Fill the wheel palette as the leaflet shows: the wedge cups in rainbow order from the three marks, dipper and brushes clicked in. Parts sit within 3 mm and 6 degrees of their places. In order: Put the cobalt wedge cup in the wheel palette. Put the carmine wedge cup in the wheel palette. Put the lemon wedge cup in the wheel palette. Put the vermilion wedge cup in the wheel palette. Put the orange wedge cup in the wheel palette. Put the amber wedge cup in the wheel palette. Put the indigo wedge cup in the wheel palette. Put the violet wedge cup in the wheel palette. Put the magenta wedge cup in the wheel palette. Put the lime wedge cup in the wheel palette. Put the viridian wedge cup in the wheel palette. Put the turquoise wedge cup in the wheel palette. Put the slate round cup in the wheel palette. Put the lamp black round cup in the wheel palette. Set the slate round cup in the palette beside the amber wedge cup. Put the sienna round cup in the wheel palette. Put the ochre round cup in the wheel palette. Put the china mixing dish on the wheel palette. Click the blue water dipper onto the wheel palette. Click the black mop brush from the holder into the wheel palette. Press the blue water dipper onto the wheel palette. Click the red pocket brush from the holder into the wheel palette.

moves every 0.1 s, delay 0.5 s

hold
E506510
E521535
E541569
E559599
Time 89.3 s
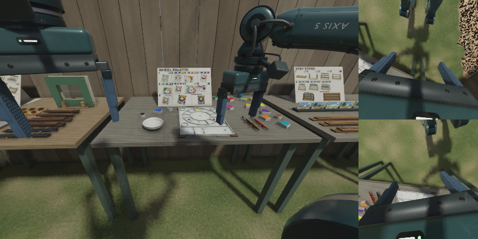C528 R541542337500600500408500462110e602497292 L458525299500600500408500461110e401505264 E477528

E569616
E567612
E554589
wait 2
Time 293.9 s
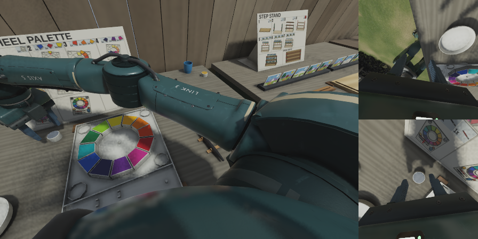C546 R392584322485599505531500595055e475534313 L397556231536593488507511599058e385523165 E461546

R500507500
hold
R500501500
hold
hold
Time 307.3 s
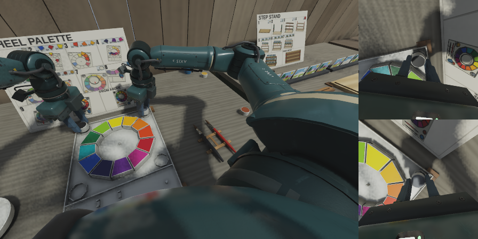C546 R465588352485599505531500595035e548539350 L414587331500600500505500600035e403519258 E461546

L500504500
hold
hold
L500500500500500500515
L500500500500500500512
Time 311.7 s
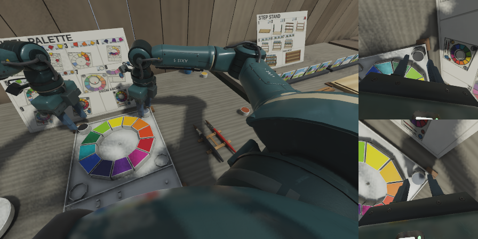C546 R465587353485599505531500595047e548539350 L414582331500600499505501600047e404516257 E461546

R508499500500500500508
R517498501500501500500
R527496501499504499500
R534496501498507499500
R540494502498510499500
R546493502498512498500
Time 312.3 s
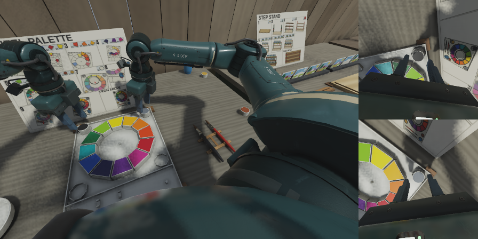C546 R465583353485599505531500595047e548538350 L414582331500600499505501600047e404516257 E461546

R548494501498512497500
R549495501497512498500
R548495501497511498500
R548495501498512498500
R549497501498512497500
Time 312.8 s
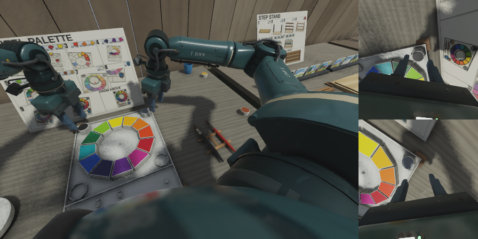C546 R480582353487599504540501592055e562537348 L414582331500600499505500600047e404516257 E461546

R550499501498512497500
R549501500498511497500
R550502500498512498500
R550503500499512498500
R549504501499512497500e527503467
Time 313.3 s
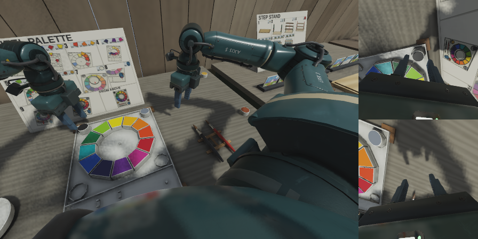C546 R505579354491600503559503581055e583537338 L414582331500600499505500600047e404516257 E461546

R547505501499512497500
R547507502498512497500
R546507501499511498500e518501469
R545507501499510498500 L500500500
R539506502500507498500
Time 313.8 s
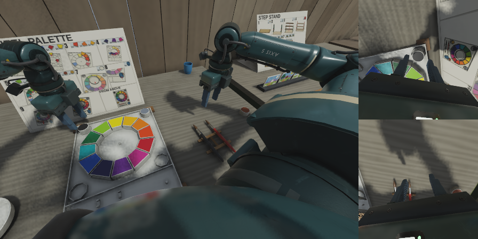C546 R534579354495600502577502564055e604537318 L414582331500600499505500600047e404516257 E461546

R532506503
R525505502
R519503501
R510501500
hold
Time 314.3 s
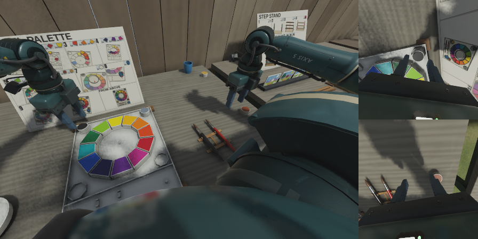C546 R556581355499600500587501549055e612536305 L414581331500600500505500600047e404515257 E461546

hold
R500504501
R500509501e500503500
R500513501 Le500497500
R500514501e500502500
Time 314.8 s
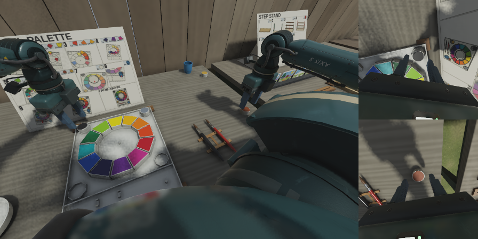C546 R568583355500600500588500547055e615536297 L414581331500600499505500600047e404515257 E461546

R500512500
R501510500
hold
hold
hold
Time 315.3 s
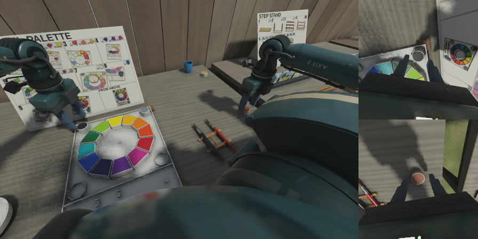C546 R568587356500600500588500547055e615536297 L414581331500600500505500600047e404516257 E461546

R500500500500500500496
hold
hold
R499500500500500500496
hold
R500500500500500500496
